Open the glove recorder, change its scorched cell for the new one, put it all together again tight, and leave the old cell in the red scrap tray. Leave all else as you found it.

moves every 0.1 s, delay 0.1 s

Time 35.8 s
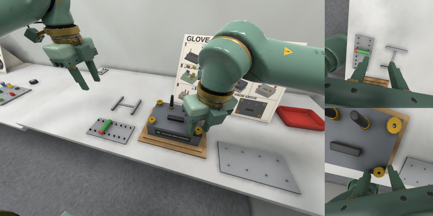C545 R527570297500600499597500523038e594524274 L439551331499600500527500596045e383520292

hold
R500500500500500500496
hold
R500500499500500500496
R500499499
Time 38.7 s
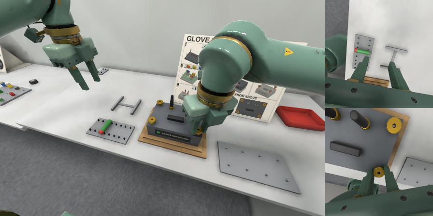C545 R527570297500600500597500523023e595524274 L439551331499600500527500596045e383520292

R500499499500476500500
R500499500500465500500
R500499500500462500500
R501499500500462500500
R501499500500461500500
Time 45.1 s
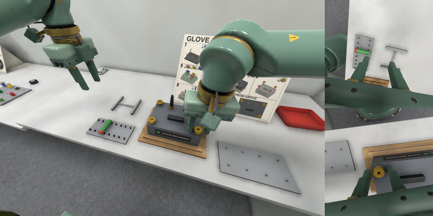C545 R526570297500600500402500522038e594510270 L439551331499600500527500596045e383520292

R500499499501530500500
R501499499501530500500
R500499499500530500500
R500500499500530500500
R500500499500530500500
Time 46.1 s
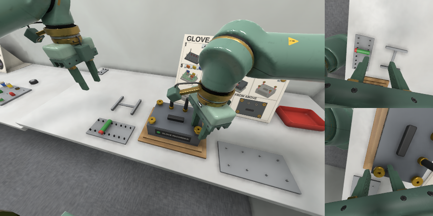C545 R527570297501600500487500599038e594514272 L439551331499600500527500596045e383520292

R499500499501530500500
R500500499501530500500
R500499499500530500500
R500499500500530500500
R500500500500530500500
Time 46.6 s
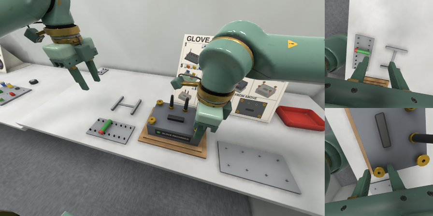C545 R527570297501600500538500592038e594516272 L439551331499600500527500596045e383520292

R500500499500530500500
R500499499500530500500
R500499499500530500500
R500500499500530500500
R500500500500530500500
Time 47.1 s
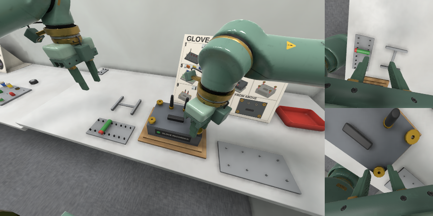C545 R527570297501600499583500556038e594518273 L439551331499600500527500596045e383520292

R500499500500526500500
R500499499500514500500
hold
hold
hold
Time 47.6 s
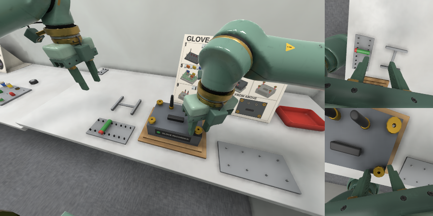C545 R527570297500600499597500524038e595520273 L439551331499600500527500596045e383520292

hold
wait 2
R500500500501500500496
hold
R500499499500500500496
hold
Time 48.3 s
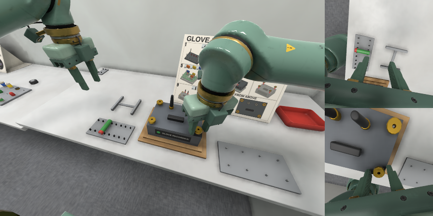C545 R527570297500600500597500524030e595520273 L439551331499600500527500596045e383520292

R500500499500500500496
hold
R500499499500500500496
R500499499
R500499499500500500496
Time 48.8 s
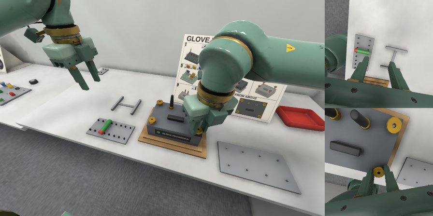C545 R527570297500600500597500524023e595520273 L439551331499600500527500596045e383520292

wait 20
R500499499500495500500
R500499500500481500500
R500499500500467500500
R500499500500462500500
R500499500500461500500
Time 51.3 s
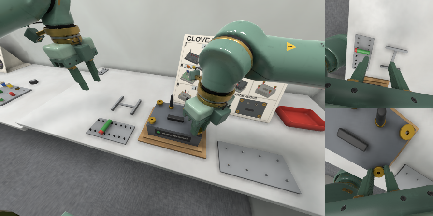C545 R527570297500600500583500556023e595518273 L439551331499600500527500596045e383520292

R500499500500461500500
R500499499500462500500
R500499499500462500500
R500499499500461500500
R500499499500461500500
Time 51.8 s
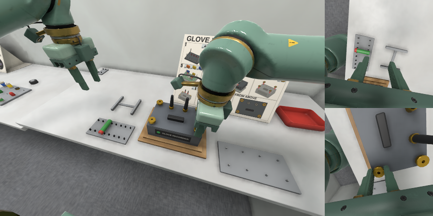C545 R527570297500600500523500597023e594515272 L439551331499600500527500596045e383520292

R500499499500461500500
R500499499500461500500
R500499499500461500500
R500499499500461500500
R500499499500462500500
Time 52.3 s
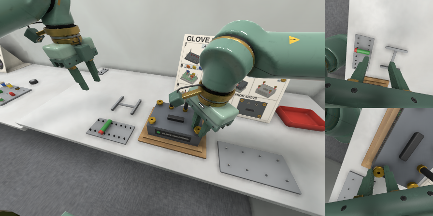C545 R527570297500600500450500587023e594512271 L439551331499600500527500596045e383520292

R500499499500462500500
R499499499500461500500
R499499499500461500500
R500499500500461500500
R500499500500461500500
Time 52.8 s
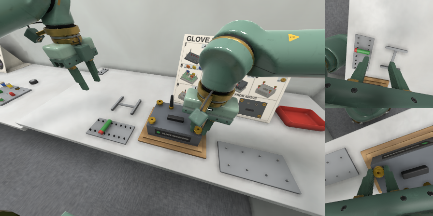C545 R526570298500600500405500530023e594509270 L439551331499600500527500596045e383520292

R500499500500461500500
R500499499500467500500
R500499499500482500500
R500499499500494500500
hold
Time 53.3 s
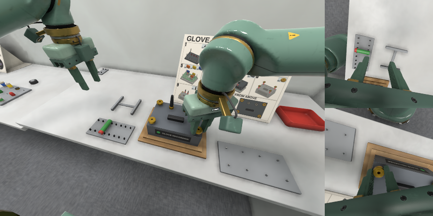C545 R526570297500600500403500477023e593508270 L439551331499600500527500596045e383520292

hold
hold
hold
hold
R500498499
hold
R500499499
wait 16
R500499499500500500515
hold
hold
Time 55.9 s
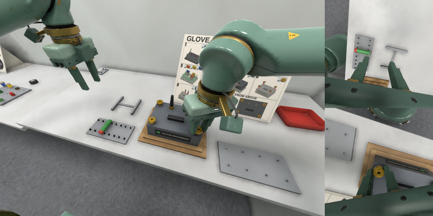C545 R526570297500600500403500476038e593508270 L439551331499600500527500596045e383520292

hold
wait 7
R500500500500505500500
R500500500500517500500
R500499499500526500500
R500499499500530500500
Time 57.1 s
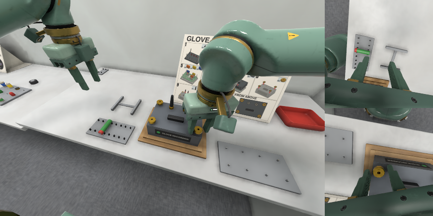C545 R526570297500600500400500499038e593508270 L439551331499600500527500596045e383520292

R500500499500530500500
R500500500500530500500
R500499500501530500500
R500499499501530500500
R500500499500530500500
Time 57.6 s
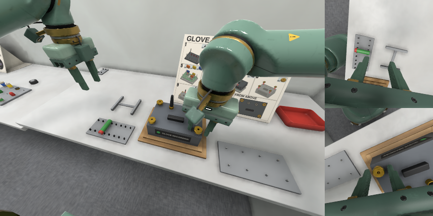C545 R527570298500600501413500550038e594509270 L439551331499600500527500596045e383520292

R500500499500530500500
R499499499500530500500
R500499499500530500500
R500500499500530500500
R500500499500530500500
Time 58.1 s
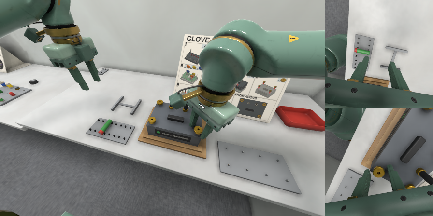C545 R527570297501600500455500589038e594511271 L439551331499600500527500596045e383520292

R500499500500529500500
R500499500501529500500
R500500499501530500500
R500500499500530500500
R500499499500530500500
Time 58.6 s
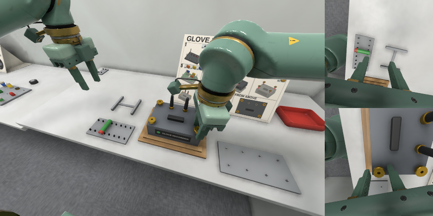C545 R527570297501600500511500599038e594513271 L439551331499600500527500596045e383520292

R500499499500530500500
R500500499500530500500
R500500500500530500500
R500500500500530500500
R500499499500530500500
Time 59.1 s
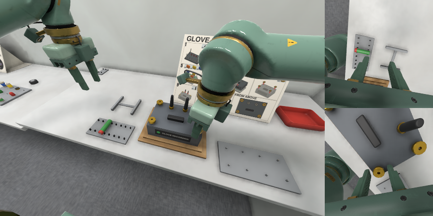C545 R527570297501600500564500577038e594515272 L439551331499600500527500596045e383520292

R500499499501530500500
R500500500501530500500
R500500500500530500500
R500499499500525500500
R500499499500513500500
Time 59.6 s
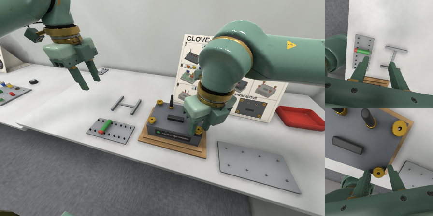C545 R527570297500600500595500530038e595517273 L439551331499600500527500596045e383520292

hold
hold
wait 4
R499500499500500500496
hold
R500499500500500500496
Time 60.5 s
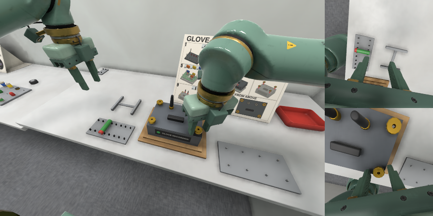C545 R527570297500600500597500524034e594518273 L439551331499600500527500596045e383520292

hold
R500499499500500500496
R500500499
R500500499500500500496
hold
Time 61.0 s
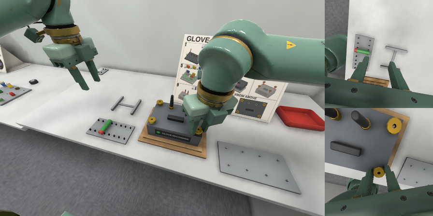C545 R527570297500600500597500524024e594517273 L439551331499600500527500596045e383520292

R500499499500500500496
hold
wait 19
R500499499500494500500
R500499499500479500500
R500499499500466500500
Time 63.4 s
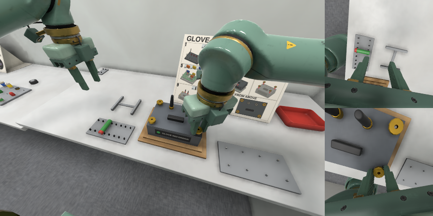C545 R527570297500600500595500532023e594517273 L439551331499600500527500596045e383520292

R500499499500461500500
R500499499500461500500
R500499499500462500500
R500499499500461500500
R500499499500461500500
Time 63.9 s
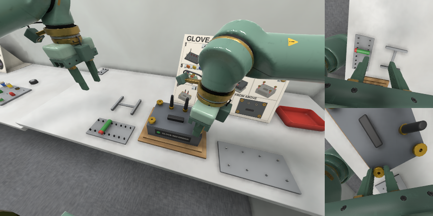C545 R527570297501600500549500587023e594514272 L439551331499600500527500596045e383520292

R500499499500462500500
R501499499500461500500
R500499499500461500500
R500499500500461500500
R500499500500461500500
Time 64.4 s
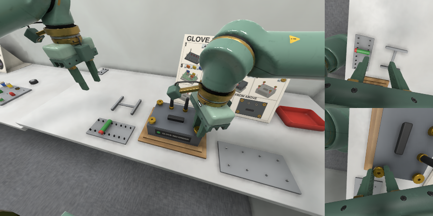C545 R527570297500600500477500597023e594511271 L439551331499600500527500596045e383520292

R500499499500462500500
R500499499500462500500
R500499499500461500500
R500499499500461500500
R500499500500461500500
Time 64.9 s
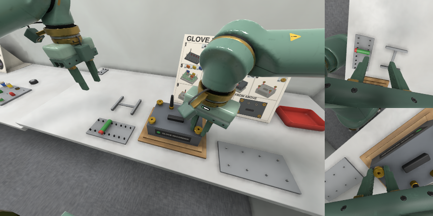C545 R527570297500600500417500556023e594509270 L439551331499600500527500596045e383520292

R500499500500461500500
R500499500500461500500
R500499500500462500500
R500499500500468500500
R500499500500483500500
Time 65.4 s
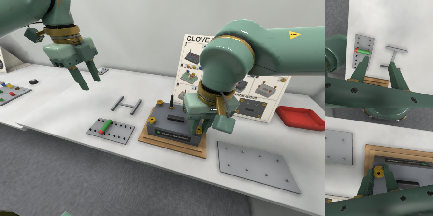C545 R526570297500600500402500481023e593507269 L439551331499600500527500596045e383520292

R500499500500495500500
hold
hold
hold
hold
hold
R500498500
hold
R500500499
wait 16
R500499499500500500515
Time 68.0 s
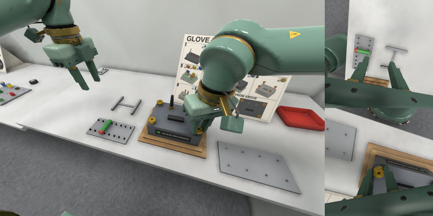C545 R526570297500600500403500476023e593507269 L439551331499600500527500596045e383520292

hold
hold
R500500500
hold
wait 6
R500499499500506500500
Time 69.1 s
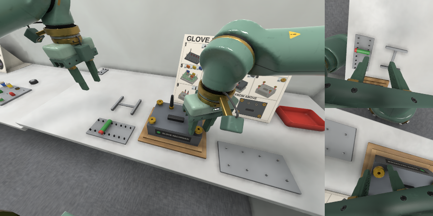C545 R526570297500600500403500476038e593507269 L439551331499600500527500596045e383520292

R500499499500518500500
R500499499500527500500
R500500499500530500500
R499500499500530500500
R499499500500530500500
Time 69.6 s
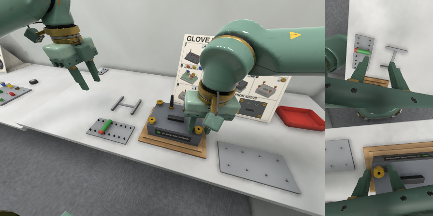C545 R527570297500600500402500518038e593508270 L439551331499600500527500596045e383520292

R500499500500530500500
R500500499500530500500
R500500499500530500500
R500500499501530500500
R500499499501530500500
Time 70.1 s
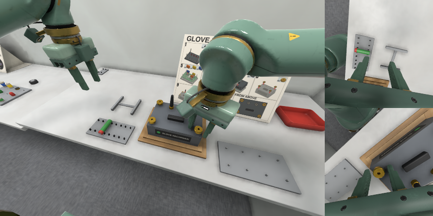C545 R527570297500600500428500569038e594509270 L439551331499600500527500596045e383520292

R500499499500530500500
R500500500500530500500
R500500500500530500500
R500499499500530500500
R500499499500530500500
